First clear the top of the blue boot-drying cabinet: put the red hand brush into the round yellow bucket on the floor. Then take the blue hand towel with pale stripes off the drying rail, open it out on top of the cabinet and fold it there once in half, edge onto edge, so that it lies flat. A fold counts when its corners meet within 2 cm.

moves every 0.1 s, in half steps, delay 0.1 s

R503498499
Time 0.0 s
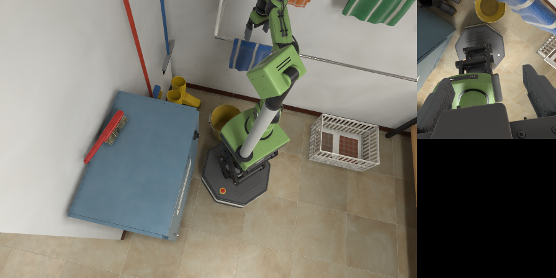C568 R565736471500600500585500553094e579694410

R488498501502494501500
R467500508504484505500
R444504512507474508500
R431506516507468508500
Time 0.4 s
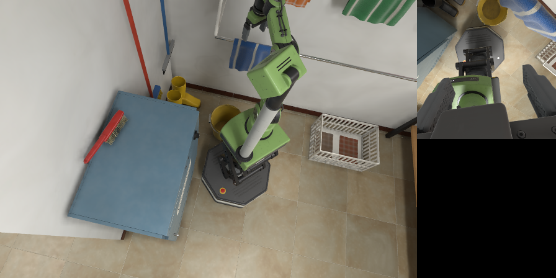C568 R559737473497600503579501562094e578694411

R422504516509464509500
R418504514511462510500
R416506510510462512500
R416506506508462511500
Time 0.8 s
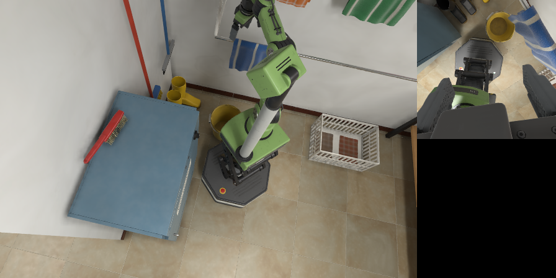C568 R544738476491599507562500578094e576695414

R414508501508464511500
R411508497510464512500
R410510492510464512500
R410508487508462511500
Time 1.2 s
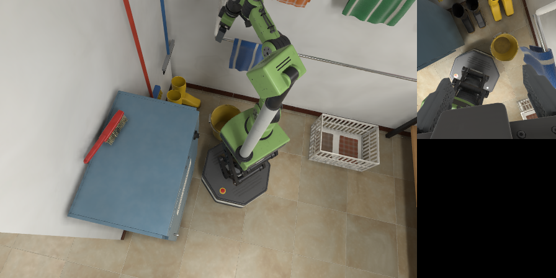C568 R525740476481598509539499592094e573697418

R411510481508464511500
R408510477509464514500
R409512471509464514500
R409512466507462513500
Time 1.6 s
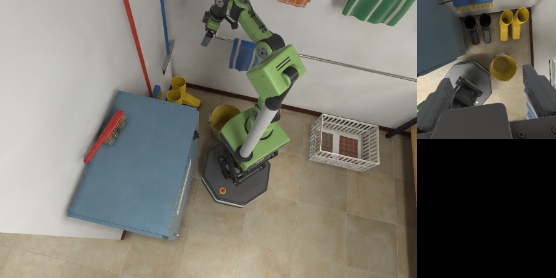C568 R503743471470595508511495599094e566699421

R408512461507464513500
R408512457507464513500
R409512450509464514500
R411512445508464515500
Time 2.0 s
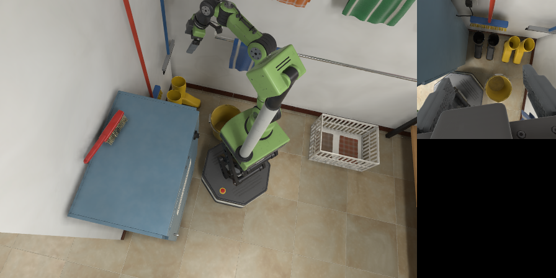C568 R486746464462592504488491599094e560701423

R414514440506464514500
R414514435506464514500
R414516431506464514500
R417516425506464514500
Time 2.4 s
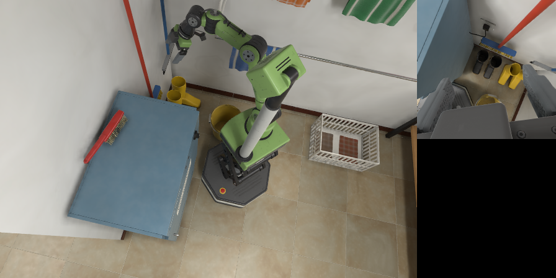C568 R467749451453588497464484592094e553704423

R421514418505464516500
R427514415505466516500
R430514410505466516500
R432516409503466515497
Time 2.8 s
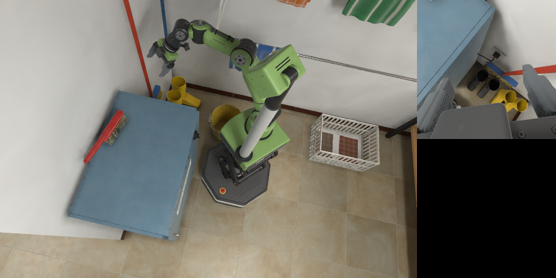C568 R450753434446583488444476579094e544708421

R436516406503466515500
R441516404503468515492
R446514400503468515500
R452516396503470515495
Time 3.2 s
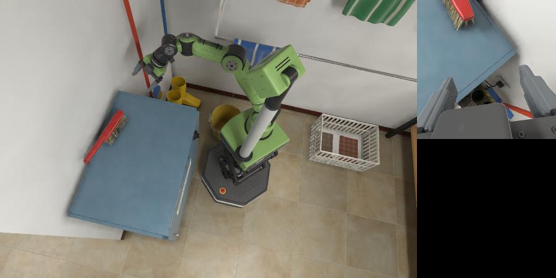C568 R435758412442577475428466561086e533713417

R455516396503470515500
R458514395503470515497
R463514406502474514500
R471510426501480512500
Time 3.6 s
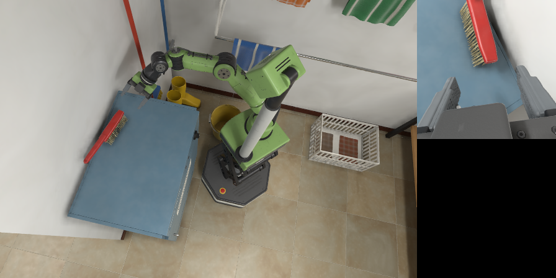C568 R425762391441572464421457544078e525719411

R485504456501486507500
R497498480
hold
R504496500
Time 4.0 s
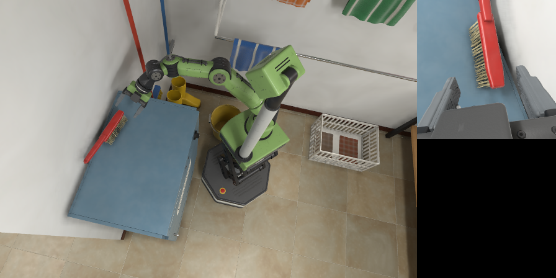C568 R422763385441570461420454539078e522721409

R503498499500500500497
R495504493495498504500
R483514485490492511500
R472524476484488514500
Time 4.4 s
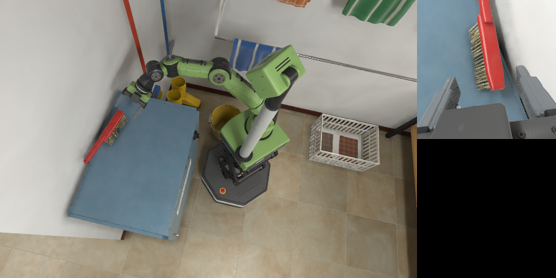C568 R421764383440567457420453538075e521723410

R462530469479484518494
R458534467478482520500
R461536471481484519500
R465538480488490514500
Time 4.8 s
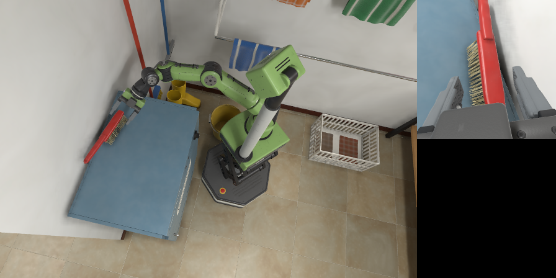C568 R412772377438553442422449536069e512738415

R472536490494496508495
R475536496
R478536500
R485526499500500500500
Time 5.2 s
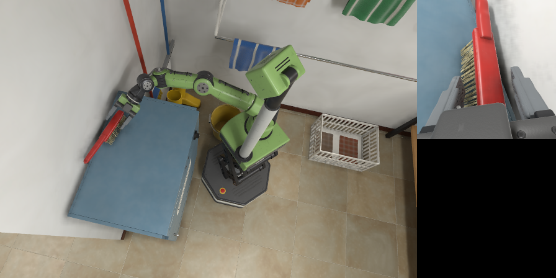C568 R405780376438549439423447536064e506752412

R496510500
hold
R505496498500500500460
R505496498500500500460
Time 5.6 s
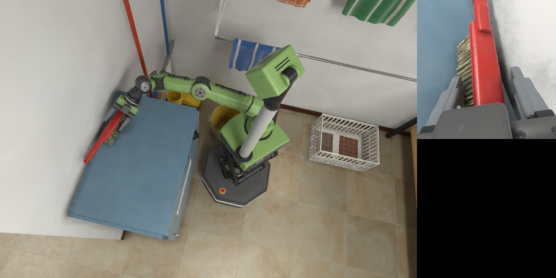C568 R404782376438549439423447536064e505756411

R505498498500500500460
hold
R504496500500500500460
R504498500500500500490
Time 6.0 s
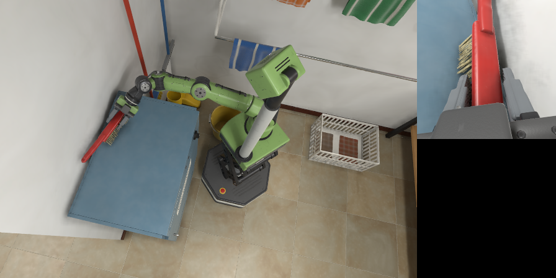C568 R404781376438549439423447536043e505756411

R504498497500500500490
R505498498500500500490
hold
hold
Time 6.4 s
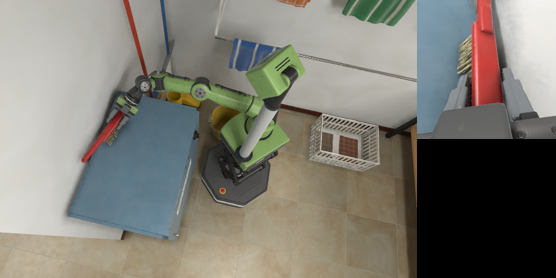C568 R404781376438549438423447536043e505757411

hold
hold
R517476498
R533456497
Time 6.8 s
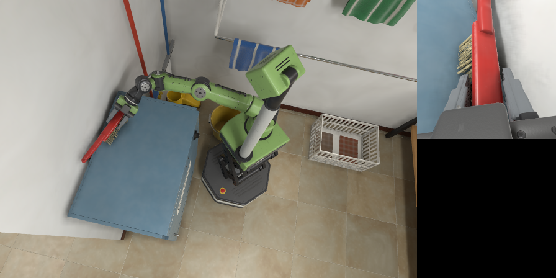C568 R405781376438549438423448536043e505754412

R546440502500502500500
R554440510502502496500
R560444522503504490500
R568452533502506483500
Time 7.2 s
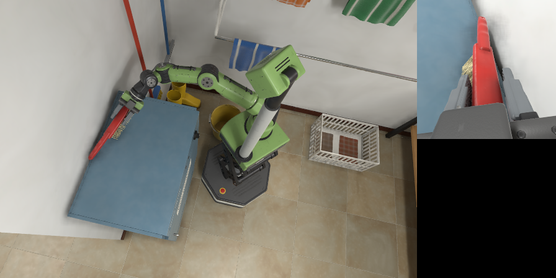C568 R414769378439552440422450537043e514735416

R575456543501508480500
R575458546502508479500
R566464539503508481500
R552470529501506485500
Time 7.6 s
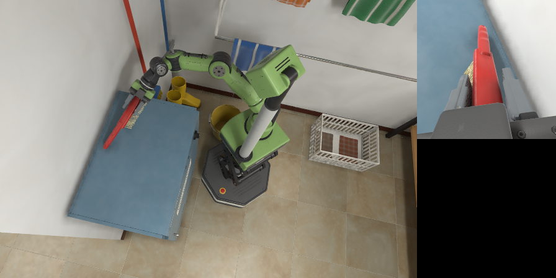C568 R429762387443561445418461541043e525721419

R532480517500504491500
hold
hold
hold
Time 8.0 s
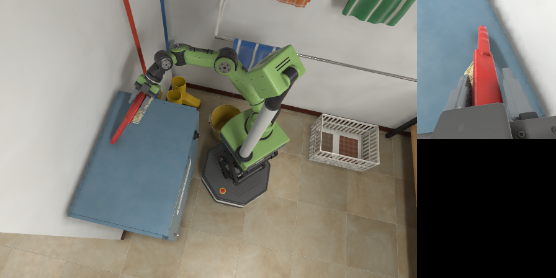C568 R432760389445564446417464543043e528719420

hold
hold
R504494500
R507492499
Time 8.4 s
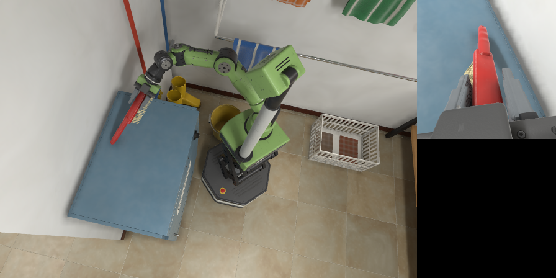C568 R432760389445564446417464542043e528719420

hold
hold
hold
hold
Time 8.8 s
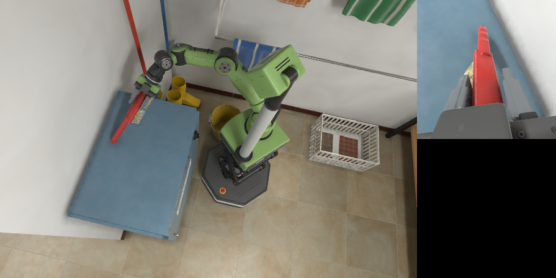C568 R433759389445564446417464542043e528719420

R523474512504506493500
R545452526510510485500
R563434535516514479500
R569432540517518475500
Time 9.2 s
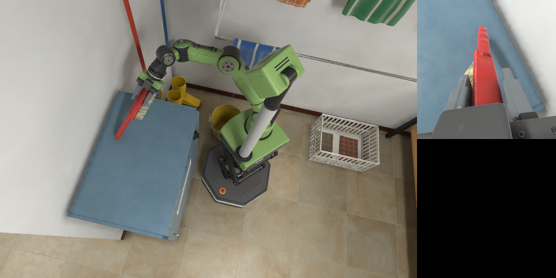C568 R440752394449572454416469545043e534713418

R574430549519520476500
R577434556519520476500
R583438561519522476500
R588444566519522476500
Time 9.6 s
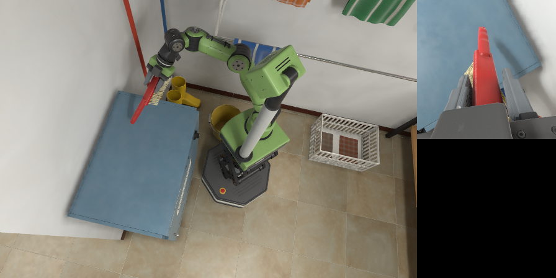C568 R453741403456584469418476552043e540708415

R592448570518524478500
R594456576518526478500
R594468580517528480500e543474486
R592480584514530482500e548476486
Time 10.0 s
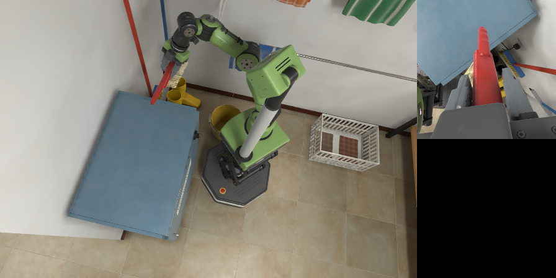C568 R473731420468594490426482565043e550702413

R593492586512532486500e548478489
R592502588509534487500
R587516588508534488500
R583534584507532490500
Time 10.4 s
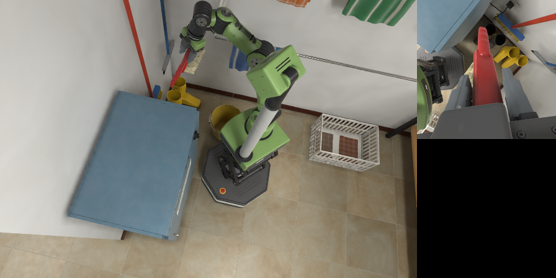C568 R491732438476597503442483580043e560698411

R571556571506528492500
R561574556505524494500
R549590545505518496500
R542600540504516497500
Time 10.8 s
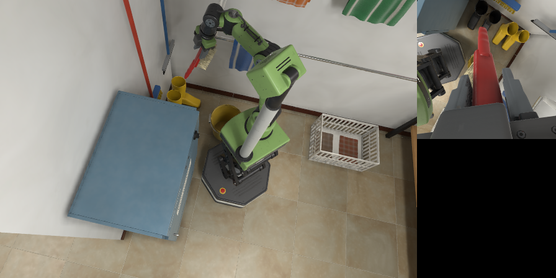C568 R503747451481598510456482588043e564695404

R540604536502516496500
R538604535502514496500
R535604532503512499500
R533606528503512499500
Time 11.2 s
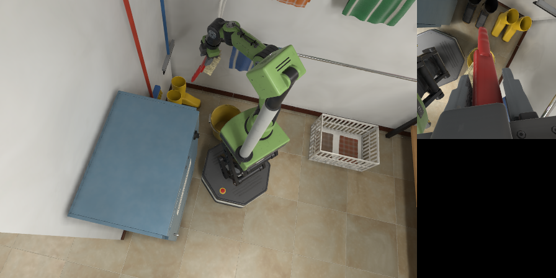C568 R510770458484598513465482592043e562695404

R528608524501510498500
R526610520501510498500
R521610516500508500500
R520610513500506500500
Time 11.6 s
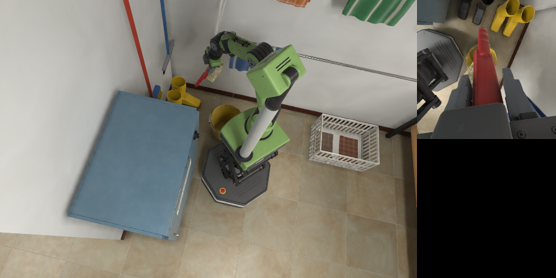C568 R515793463485598515471481594043e555699410

R519612512500504500500
R517612511501506498500
R517612511500506500500
R517612511500506500500
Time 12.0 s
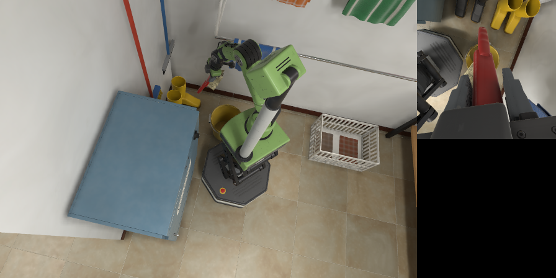C568 R518817465486598516475481595043e544708421

R519614512500506500500
R520612510500506500500
R521612511500506500500
R525610513500506500500
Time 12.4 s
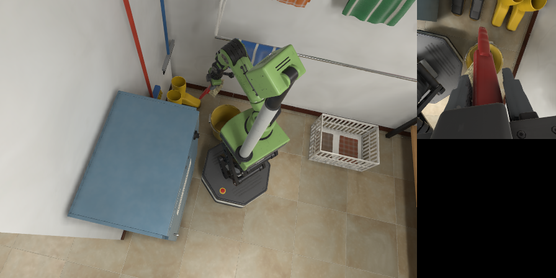C568 R521838468487598516479481596043e536719431

R530610516497508501500
R532608517497510501500
R536606518497512501500
R537606519496512503500
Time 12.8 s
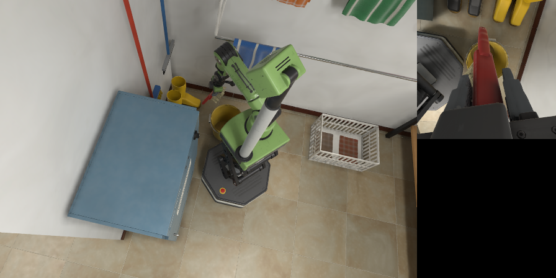C568 R527864472488598515486483598043e531744447

R539604520496512503500
R539604520497512501500
R539602520497514501500e517606532
R544602520496514503500
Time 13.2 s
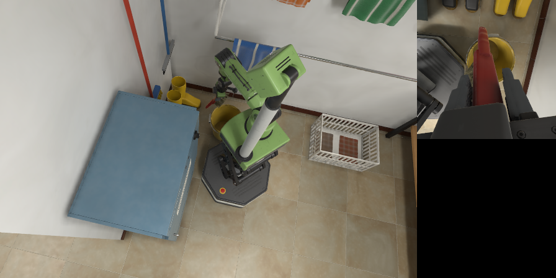C568 R535887477488598514496486599043e534766456

R549598523498514504500
R552592525499516502500
R558584528499518502500
R561574530499518502500
